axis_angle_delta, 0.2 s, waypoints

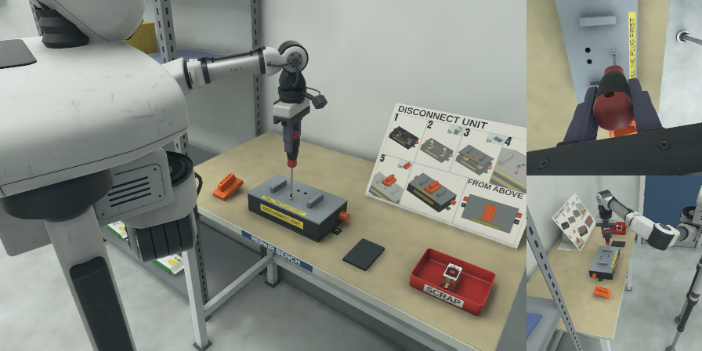R 661 188 236, 1 0 -100, -90 -43 -1, 31. Base. Camera 100 -541 649, 47 74 -48, 83 -55 -3

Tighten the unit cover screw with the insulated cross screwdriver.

position: -0.1 0.1 -0.5; rotation: 0.00 0.00 -1.00 22.0; gripper: 2.2
base: -0.1 0.0 0.0
